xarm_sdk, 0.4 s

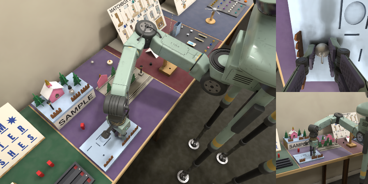R 518 328 36, 0 0 -100, 98 -21 0, 23. Base. Camera 305 590 827, 25 -52 -82, -90 -44 0
arm.set_servo_cartesian([518.5, 327.5, 36.3, 180.0, 0.1, 78.0])
arm.set_gripper_position(160)
base.move(0.0, 0.0, 0.0)

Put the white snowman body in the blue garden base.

arm.set_servo_cartesian([518.4, 327.6, 34.3, 180.0, 0.1, 78.0])
arm.set_gripper_position(266)
base.move(-0.1, -0.2, 0.0)
